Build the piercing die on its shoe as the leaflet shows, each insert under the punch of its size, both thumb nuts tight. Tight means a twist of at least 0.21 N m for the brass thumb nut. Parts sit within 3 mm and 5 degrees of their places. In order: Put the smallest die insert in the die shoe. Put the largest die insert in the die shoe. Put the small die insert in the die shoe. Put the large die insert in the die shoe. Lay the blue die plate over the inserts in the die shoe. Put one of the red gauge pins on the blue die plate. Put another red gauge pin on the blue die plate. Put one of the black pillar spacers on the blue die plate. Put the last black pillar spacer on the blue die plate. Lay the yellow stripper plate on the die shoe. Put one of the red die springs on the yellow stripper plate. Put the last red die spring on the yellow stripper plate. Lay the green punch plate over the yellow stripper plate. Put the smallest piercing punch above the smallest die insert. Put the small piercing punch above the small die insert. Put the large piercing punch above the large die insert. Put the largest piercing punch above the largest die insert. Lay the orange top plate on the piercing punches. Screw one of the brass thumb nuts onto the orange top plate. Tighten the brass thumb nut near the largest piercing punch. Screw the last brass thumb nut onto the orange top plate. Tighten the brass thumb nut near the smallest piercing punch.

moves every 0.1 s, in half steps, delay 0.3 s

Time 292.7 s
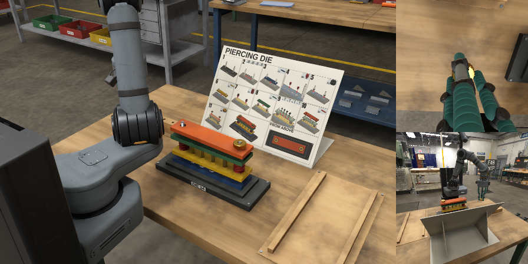C532 R452643503499600502596500528032e463540452

R579460435498436499500
R581466436496436498500
R576474441497440497500
R567480448499448497500
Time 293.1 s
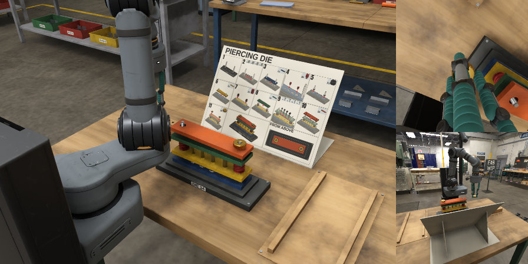C532 R469632490500600501574499567032e471537434

R549488460499462497500
R530494475498476499500
R513500490498488499500
hold
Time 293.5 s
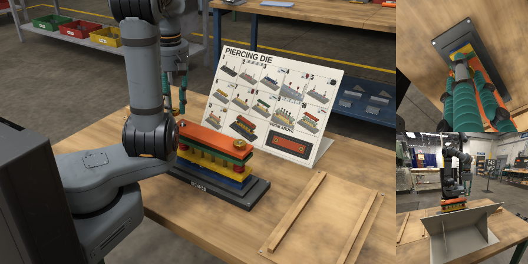C532 R484626477499600501538500592032e476537420

R500500500
hold
hold
R503502499
